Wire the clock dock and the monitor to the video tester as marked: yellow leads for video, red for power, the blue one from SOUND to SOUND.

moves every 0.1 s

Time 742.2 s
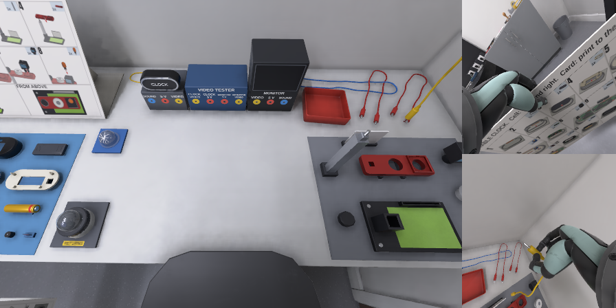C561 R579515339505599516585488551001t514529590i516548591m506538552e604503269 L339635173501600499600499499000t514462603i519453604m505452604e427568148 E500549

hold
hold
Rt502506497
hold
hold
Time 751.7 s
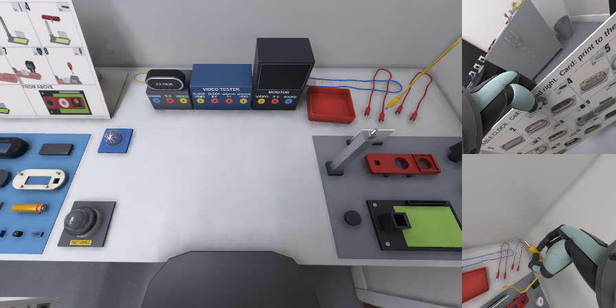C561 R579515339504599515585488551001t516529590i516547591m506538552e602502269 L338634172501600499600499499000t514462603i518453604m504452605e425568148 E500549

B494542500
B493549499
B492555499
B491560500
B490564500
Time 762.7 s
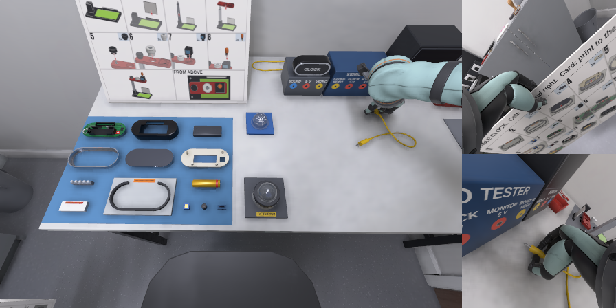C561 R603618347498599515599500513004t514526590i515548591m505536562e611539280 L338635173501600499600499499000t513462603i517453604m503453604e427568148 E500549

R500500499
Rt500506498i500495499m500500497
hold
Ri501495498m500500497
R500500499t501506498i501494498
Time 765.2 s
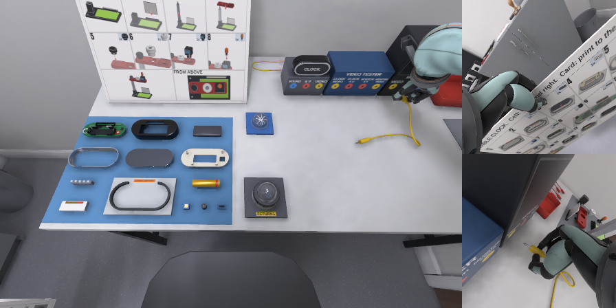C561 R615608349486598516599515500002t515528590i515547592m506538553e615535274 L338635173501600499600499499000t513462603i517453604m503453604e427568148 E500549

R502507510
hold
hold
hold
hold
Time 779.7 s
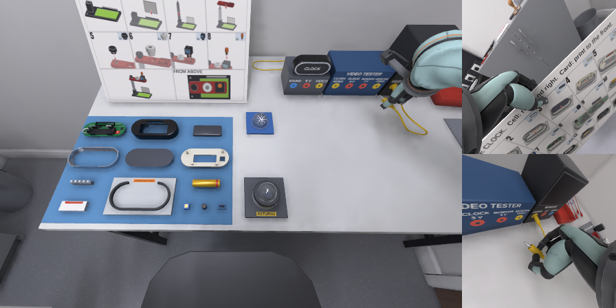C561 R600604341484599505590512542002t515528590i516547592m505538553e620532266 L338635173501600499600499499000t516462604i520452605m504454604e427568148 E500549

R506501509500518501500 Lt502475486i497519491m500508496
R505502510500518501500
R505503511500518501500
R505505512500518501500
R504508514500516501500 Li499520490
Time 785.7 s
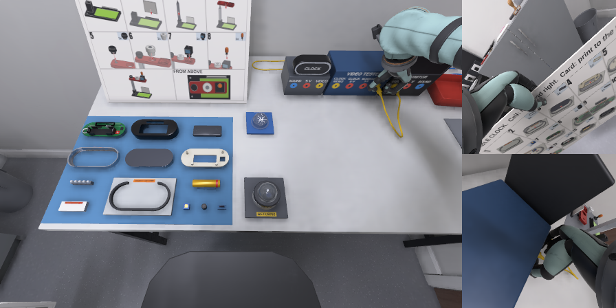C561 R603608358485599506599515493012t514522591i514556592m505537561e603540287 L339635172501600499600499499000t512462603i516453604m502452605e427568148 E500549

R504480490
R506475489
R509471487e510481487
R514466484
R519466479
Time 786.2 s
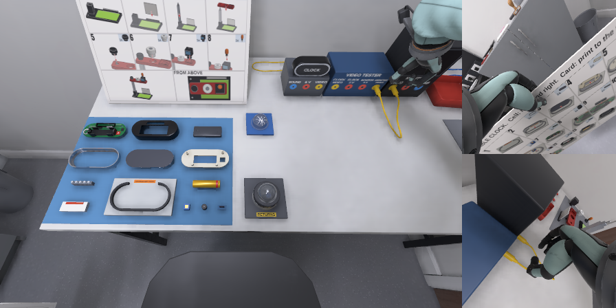C561 R609594351485599506599515493011t514523591i514556592m505537562e609532280 L339635173501600499600499499000t512462603i516453604m502452605e427568148 E500549

R525471473
R529477470
R531483469
R531487469
R530489469
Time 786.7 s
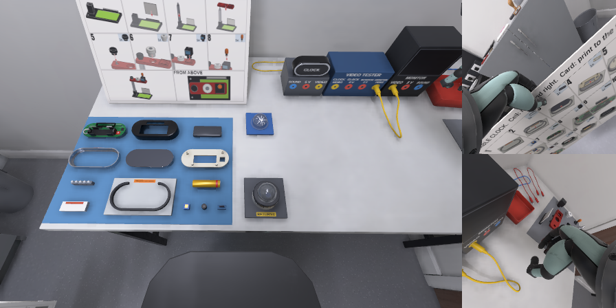C561 R623585337485599507599515493011t514523591i514556592m505537562e620526263 L338635173501600499600499499000t512462603i516453604m502452605e427568148 E500549

R523491476
R511495488
hold
hold
hold
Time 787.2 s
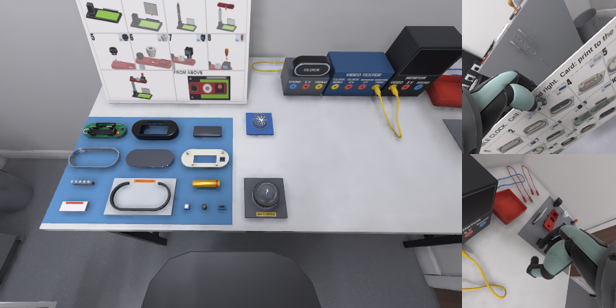C561 R629583331485599506599515493011t514523591i514556592m505537562e623525256 L338635173501600499600499499000t512462603i516453604m502452605e427568148 E500549

hold
B500498501
B499492502
B498483505
R503500499 B498475508
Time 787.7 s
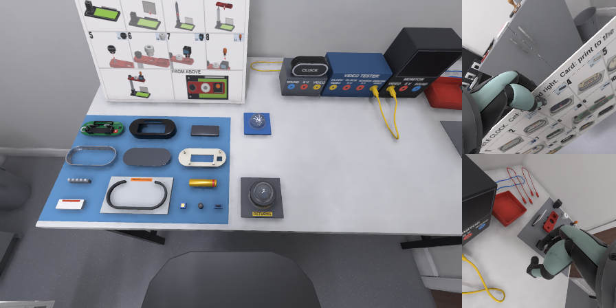C561 R629582331486599506599515493011t514523591i514556592m505537562e623525256 L339636173502600499600498499000t512462603i516453604m502452605e427568149 E500549

B497467510
B496458512
B496451514
B496446516
B495441518
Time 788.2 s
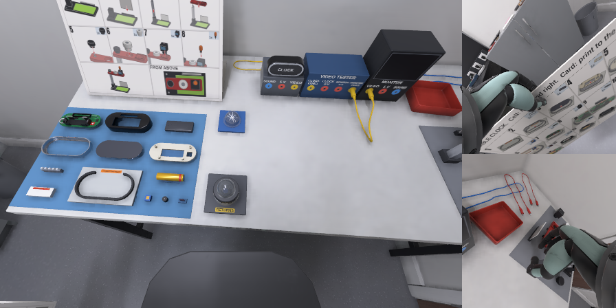C561 R629583331485599506599515492011t514523591i514556592m505537562e620525256 L339635173501600499600499499000t512462603i516453604m502452605e424568149 E500549

B495437519
B495434520
B494431521
B494431521
B495432520
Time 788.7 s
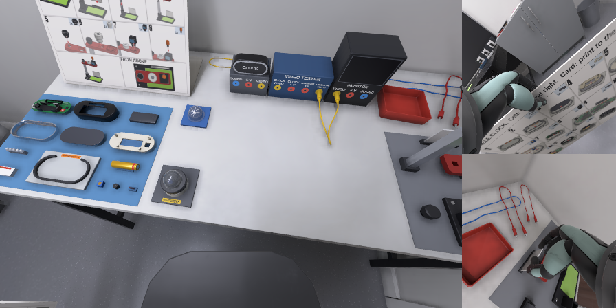C561 R629583331485599506599515493011t514523591i514556592m505537562e619525256 L338635173501600500600499499000t512462603i516453604m502452605e422568150 E500549

B495433520
B495436519
B495440518
B495445516
B495451514
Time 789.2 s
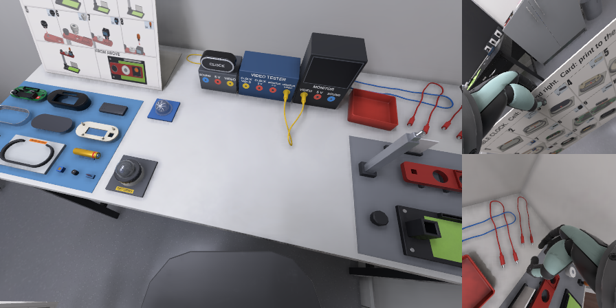C561 R628583331485599506598516493011t514523591i514556592m505537562e619525256 L338635173501600499600499499000t512462603i516453604m502452605e423568149 E500549

B496458513
B497466511
B498474508
B499482505
B499491502
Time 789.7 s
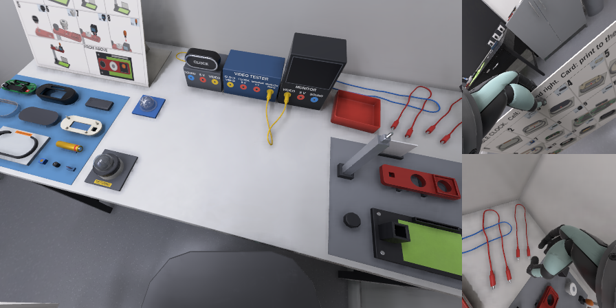C561 R628583331485599506598516493011t514523591i514556592m505537562e621525256 L338635173501600499600499499000t512462603i516453604m502452605e425568149 E500549

hold
hold
hold
hold
hold
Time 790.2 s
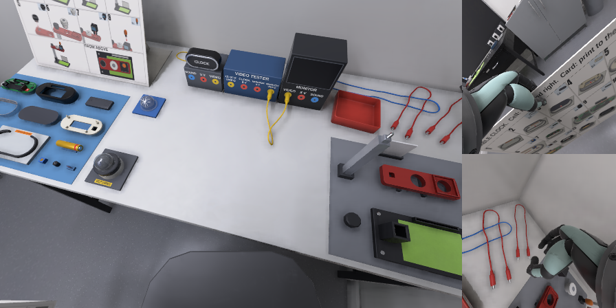C561 R629583331485599506599515493011t514523591i514556592m505537562e623525256 L338635173501600499600499499000t512462603i516453604m502452605e427568148 E500549

hold
hold
hold
hold
R499498500499498500500
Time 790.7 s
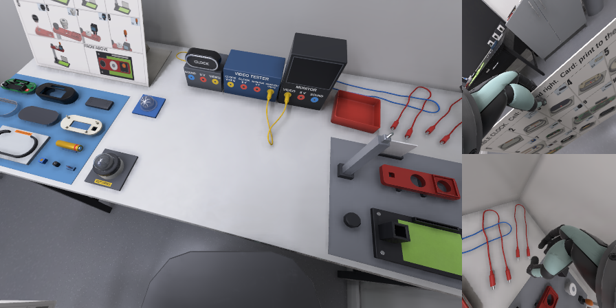C561 R629583331485599506599515493011t514523591i514556592m505537562e623525256 L338635173501600499600499499000t512462603i516453604m502452605e427568148 E500549

R498499502498495501500
R496499504497491503500
R493499506495485504500e500506505
R491499508494480505500e499508507
R489500510493476507500e499510509
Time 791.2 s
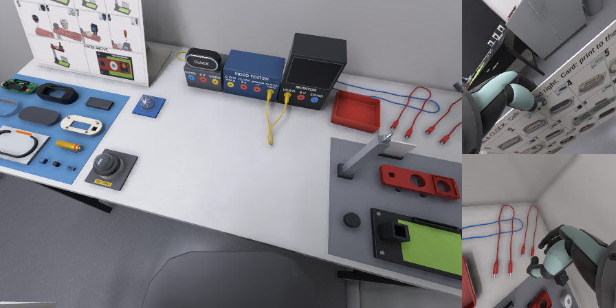C561 R625583334478597492596523518011t514523591i514556592m505537562e622526259 L338635173501600499600499499000t512462603i516453604m502452605e427568148 E500549

R488501511492472508500e499513510
R489502510493468509500e499513509
R489505508494465510500e499518509 Le501500500
R491505508495462511500e499520507
R494506507498460512500e500521506
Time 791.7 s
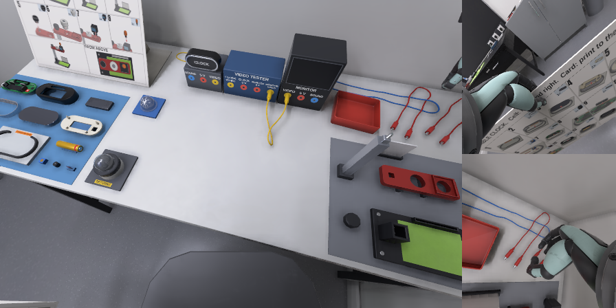C561 R619585339475591466566541562011t514523591i514556592m505537562e621536264 L338635173501600499600499499000t512462603i516453604m502452605e427568148 E500549

R497510504500460512500e500524504
R501512502503460512500e501527502
R506513500507461512500e501526499
R510517498510463511500e501527497
R514517495512466509500e501526495
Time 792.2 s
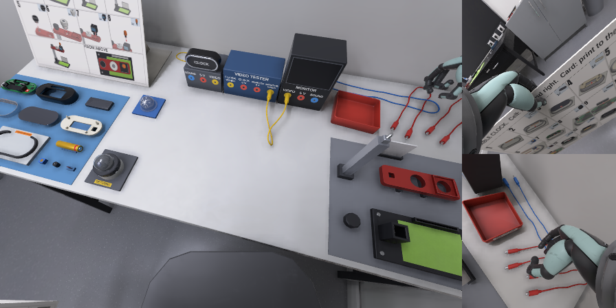C561 R622594340486590460490539591011t514523591i514556592m505537562e621550265 L338635173501600499600499499000t512462603i516453604m502452605e427568148 E500549

R517520493514469508500e501527494
R519520492515473506500e501524491
R520520490516478505500e501521490
R519519489515482503500e501519490
R518516489514485501500e501516491
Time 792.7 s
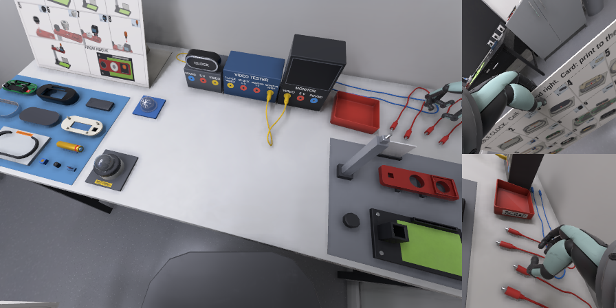C561 R633606336490598482448511585011t514523591i514556592m505537562e622563260 L338636173501600499600499499000t511462603i516453604m502452605e427569149 E500549

R516514490512488501500e502514492
R512510492509492500500e501510493
R508506495506495500500 Lt503476487m502510495
R504502496503497500500
hold
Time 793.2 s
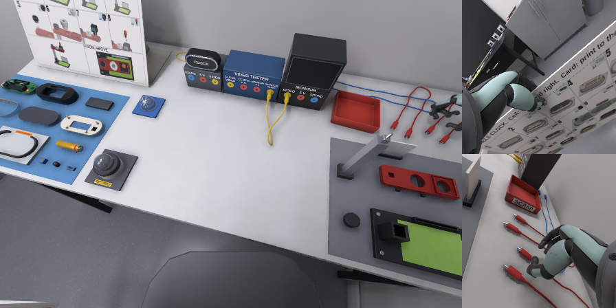C561 R638611333491599493438500579011t514523591i514556592m505537562e622567257 L338635173501600499600499499000t512462603i516453604m504452605e427568148 E500549

hold
hold
hold
hold
hold
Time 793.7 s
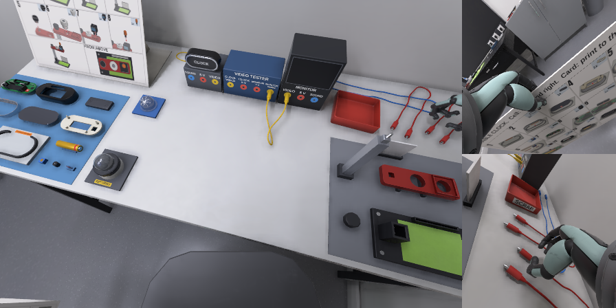C561 R638611333491599493438500579011t514523591i514556592m505537562e622567257 L338635173501600499600499499000t512462603i516453604m504452605e427568148 E500549

hold
R494499495501501500500
R488501491
R486503488
R486503488500500500500 Lt504475486i500518491
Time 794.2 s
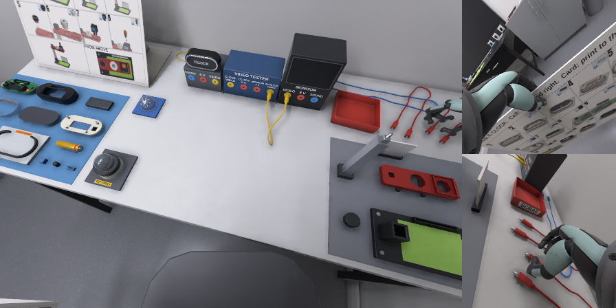C561 R633612329492599494439500579011t514523591i514556592m505537562e625569250 L338635173501600499600499499000t512462603i517453604m504452605e427568149 E500549

R487506490
R490509492500500500500
R497511497
R504511503
R510507507
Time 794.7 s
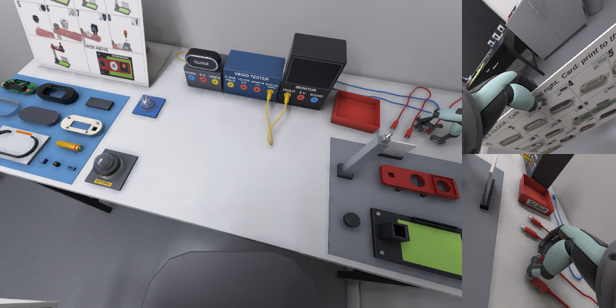C561 R631618328492599494439500579011t514523591i514556592m505537562e625572247 L338635173501600499600499499000t512462603i517453604m504452605e427568149 E500549

R513502509
R512499509
R511498508
R506499505
R502500502
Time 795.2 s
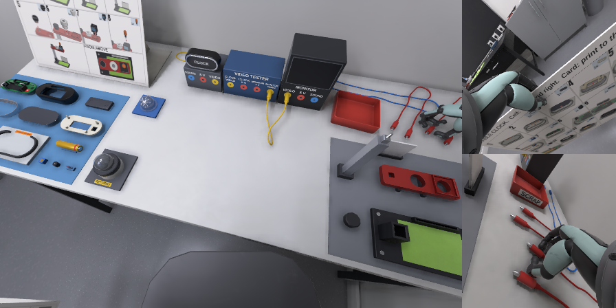C561 R637619332491599494439500579011t514523591i514556592m505537562e622572255 L338635173501600499600499499000t512462603i517453604m504452605e427568148 E500549

hold
hold
R500500499
hold
R499501500
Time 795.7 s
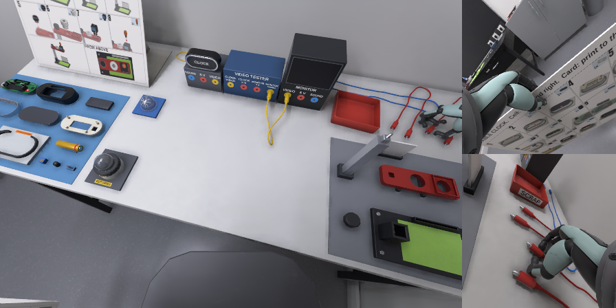C561 R637619332492599494439500579011t514523590i514556591m505537562e622572256 L338635173501600499600499499000t512462603i517453604m504452605e427568149 E500549

hold
R500500499
hold
hold
Rt500499501
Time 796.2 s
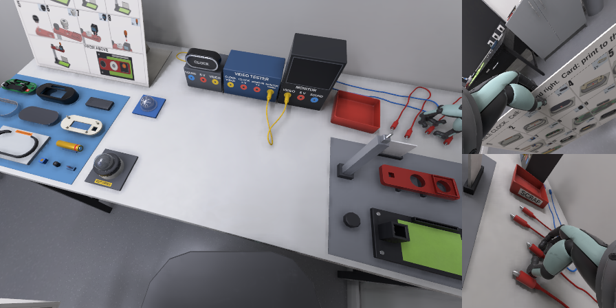C561 R637619332492599494439500579011t514523590i514556591m505537562e622572256 L338635173501600499600499499000t512462603i517453604m504452605e427568149 E500549

Rt500501501i500498501 Lt505475486i499517491m500511494
Rt500504500i500496500
Ri500495500
R500500500i501495500
R500499500t500502500i500495500
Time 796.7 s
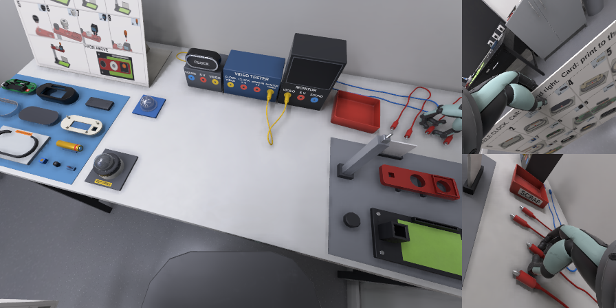C561 R637619333492599494439500579005t514526590i515551591m505537562e621572256 L338635173501600499600499499000t513462604i519453604m503452605e427568149 E500549

R500499499t500502500i500496500
Ri500495500
Rt500499500i500499500
Rt501501499i501498499m500500499
Rt501504498i501496497m500500497
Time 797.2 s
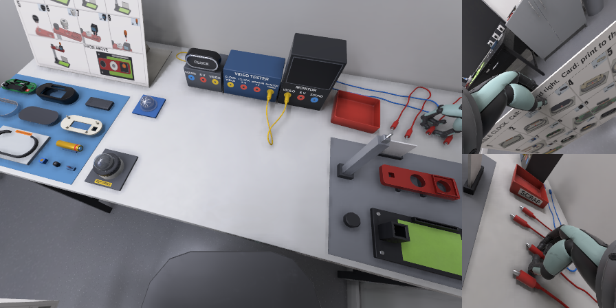C561 R637619332492599494439500579003t515527590i516549591m505537562e622572256 L338635173501600499600499499000t513462604i519453604m503452605e427568148 E500549

hold
Rt501506498i501494498m500500497
Rm500500497
R500497499
R500493499m500500497
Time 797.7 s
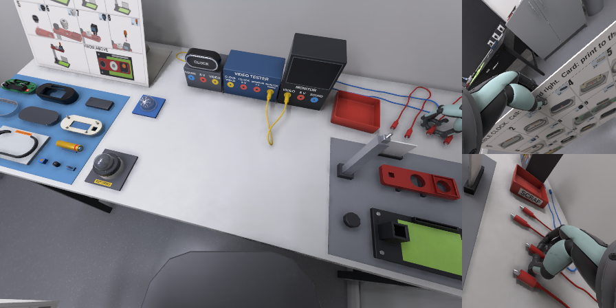C561 R637619332492599494439500579002t515528590i516547591m505537557e622572256 L338635173501600499600499499000t513462604i519453604m503452605e427568148 E500549

R499488499
R499482499
R500477500m500500498
R500471500500502500500
R499465500500503501500
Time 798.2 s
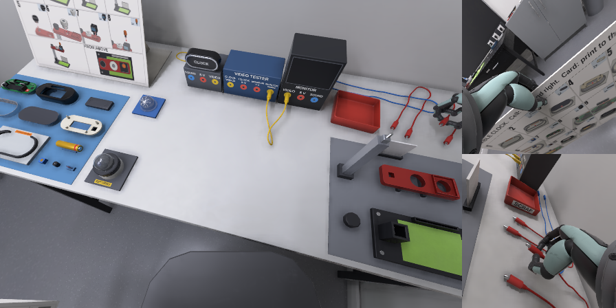C561 R637607332492599494441500580002t515528590i516547591m505537554e624567254 L338635173501600499600499499000t513462604i519453604m503452605e427568148 E500549

R500458501501505501500m500501499
R501453502501508500500
R501449503501510501500
R501448504501512501500
R501449503501513501500
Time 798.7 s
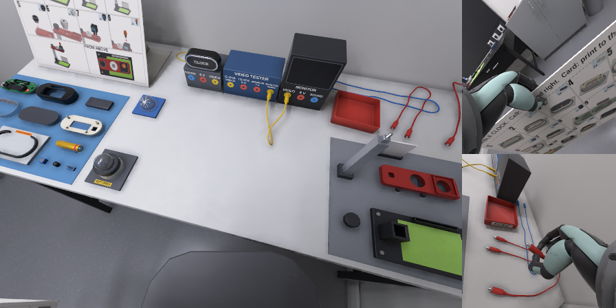C561 R637581334490599497456498590002t515528590i516547591m505538553e627555251 L338635173501600499600499499000t513462604i519453604m503452605e427568148 E500549

R501449503501513501500
R500449502501513501500
R499449501501513501500
R500450502501513501500
R501451503501514501500
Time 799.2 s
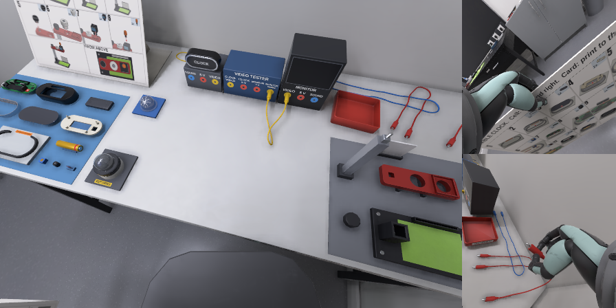C561 R637557336488599501477496597002t515528590i516547591m505538553e627541251 L338635173501600499600499499000t513462604i519453604m503452605e427568149 E500549

R501451503501514501500
R500450503502513500500
R500449503502513500500
R499449503501514500500
R498449503501514500500
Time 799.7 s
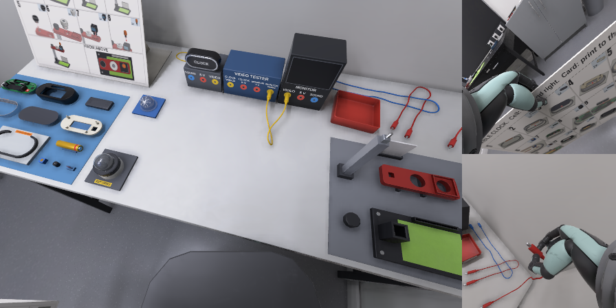C561 R638530338488599506504495600002t515528590i516547591m505538553e623530258 L338635173501600499600499499000t513462604i519453604m503452605e427568148 E500549

R495450501502514500500
R487452498502514499500 Lt505474486i498517492m500510495
R478455495501515499500
R470462491501515500500
R464469489502515500500
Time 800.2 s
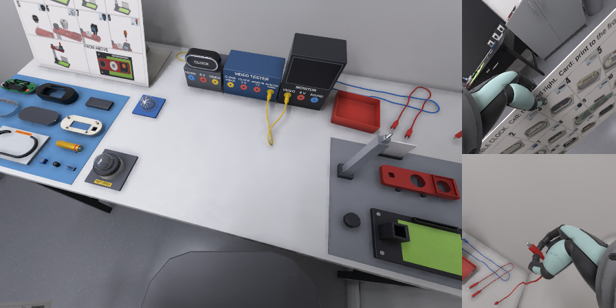C561 R629506337490599511531492595002t515528590i516547591m505538553e617519263 L338635173501600499600499499000t513462604i517452605m502453605e427568148 E500549

R462473488502514500500 Li500519490m502509495
R462477487501512500500
R467482489500509500500
R475486492500507500500
R486492495500504501500
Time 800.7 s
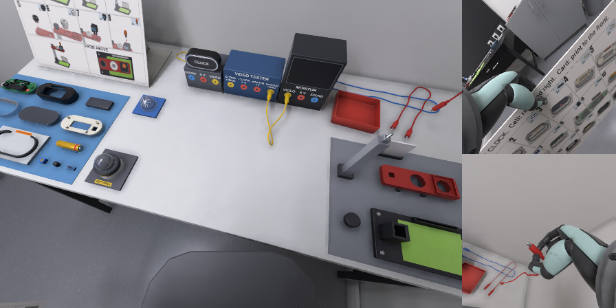C561 R610494331494599515551490586002t515528590i516547591m505538553e615513263 L339635173501600499600499499000t514462604i516452605m503454604e427568148 E500549

hold
Lt503475486i501520490m501508496
hold
hold
hold
